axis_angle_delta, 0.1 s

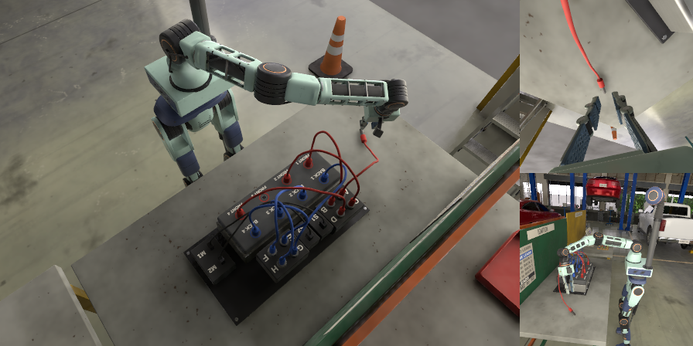R 525 416 160, -24 25 -94, -62 -78 -5, 29. Base. Camera 881 -370 1161, -39 31 -87, 63 78 -1

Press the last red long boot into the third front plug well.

position: 0.0 1.6 -3.5; rotation: 0.79 0.53 0.31 6.4
base: 0.0 0.0 0.0
